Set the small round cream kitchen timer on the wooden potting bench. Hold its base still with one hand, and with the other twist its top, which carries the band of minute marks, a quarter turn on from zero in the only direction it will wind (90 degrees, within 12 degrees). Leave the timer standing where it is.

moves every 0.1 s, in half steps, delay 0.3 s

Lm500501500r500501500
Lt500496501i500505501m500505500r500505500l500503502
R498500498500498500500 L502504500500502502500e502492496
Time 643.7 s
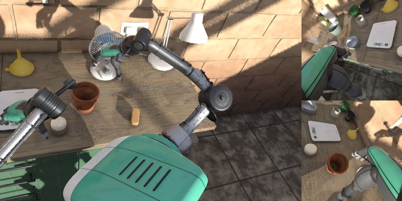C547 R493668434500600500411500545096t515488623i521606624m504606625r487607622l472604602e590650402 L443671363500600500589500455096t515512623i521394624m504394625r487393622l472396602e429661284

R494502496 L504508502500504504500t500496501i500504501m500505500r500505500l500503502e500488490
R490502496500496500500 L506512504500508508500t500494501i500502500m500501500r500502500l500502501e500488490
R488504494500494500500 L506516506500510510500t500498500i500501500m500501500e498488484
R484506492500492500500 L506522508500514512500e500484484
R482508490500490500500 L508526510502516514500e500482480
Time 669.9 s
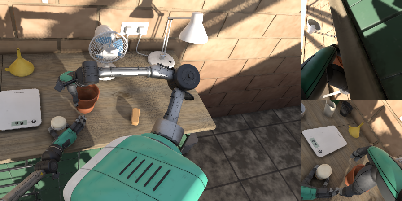C547 R460689416499600500429500570084t515497624i524596626m506596626r490540566l478539560e562648417 L454738413456520588412510454096t513507624i522435625m504358612r484364606l464381590e428695286

hold
R500500500500500500500
hold
hold
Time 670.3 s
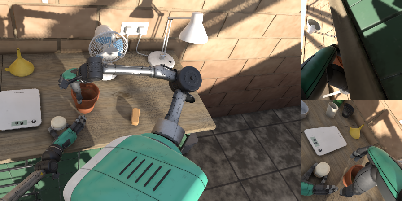C547 R462687417500600500425500566084t515497624i524596626m506596626r490540566l478539560e564650418 L454738413456520588412510454096t513507624i522435626m504358612r484364606l464381590e428695286

Lt497513495i498500500
Li497500500
Lt497511496i497500500
Li499500500
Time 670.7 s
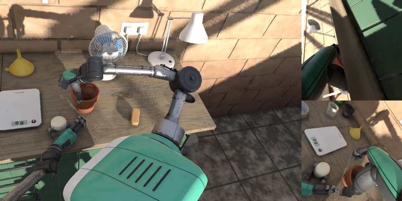C547 R462687417500600500425500566084t515497624i524596626m506596626r490540566l478539560e564650418 L454738413456520588412510454096t513507624i522435626m504358612r484364606l464381590e428695286

Li501500500
Li502500500
hold
hold
hold
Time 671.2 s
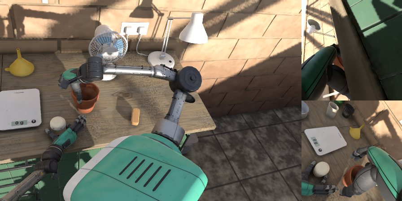C547 R462687417500600500425500566084t515497624i524596626m506596626r490540566l478539560e564650418 L454738413456520588412510454096t510520619i520435625m504358612r484364606l464381590e428695286

Li500492500
Li499486502
Li499486502
Li500486501
Li500486500
Li501486499
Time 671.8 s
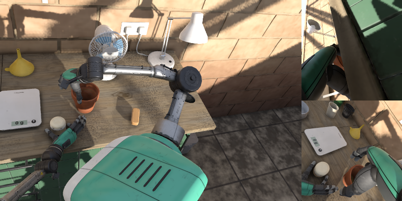C547 R462687417500600500425500566084t515497624i524596626m506596626r490540566l478539560e564650418 L454738413456520588412510454096t510520619i521425627m504358612r484364606l464381590e428695286

Li500486498
Li500489498
Li500492499
Li500495499
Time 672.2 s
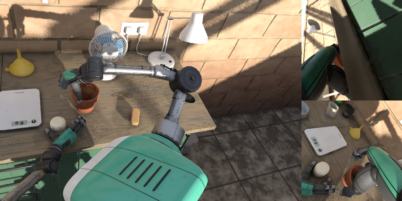C547 R462687417500600500425500566084t515497624i524596626m506596626r490540566l478539560e564650418 L454738413456520588412510454096t510520619i521408627m504358612r484364606l464381590e428695286

Li501494499
Li501493498
Li500495499
L502498496i500497499
